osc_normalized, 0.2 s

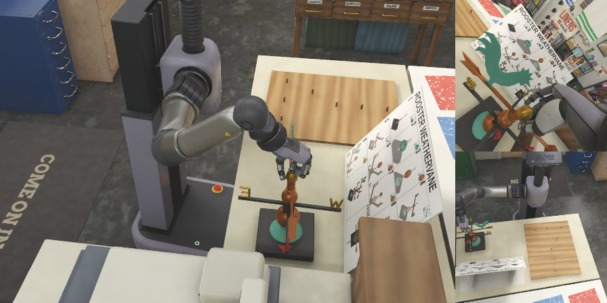R 426 -468 1021, -1 1 -100, 99 17 0, 17, tips 6 18 105, 19 57 106, 5 38 60, -8 35 52. Base. Camera 486 -1252 1799, -19 71 -67, 97 25 -1

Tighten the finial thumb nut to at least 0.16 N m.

[0.000, 0.000, 0.000, 0.000, 0.000, 0.000, 0.84, -0.012, 0.031, 0.001, 0.017, -0.024, 0.001, 0.000, 0.000, 0.000, 0.000, 0.000, 0.000, 0.000, 0.000, 0.000]
